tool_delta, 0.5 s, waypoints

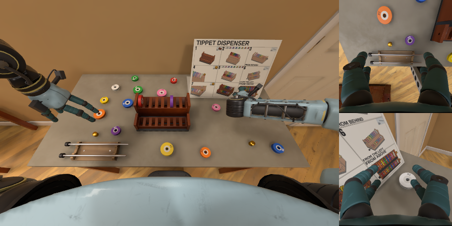R 408 450 378, 70 42 59, 62 6 -78, 70, tips 19 -43 131, 19 43 131, -19 43 131, -19 -43 131. L -340 349 209, 0 100 0, 100 0 0, 112, tips 19 66 131, 19 -66 131, -19 -66 131, -19 66 131. Base. Head 0 58. Camera 540, 0 85 53, 100 0 0

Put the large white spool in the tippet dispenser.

R469542561500512493501t500500500i500500500m500499500r500500500 L500499501 B500500500
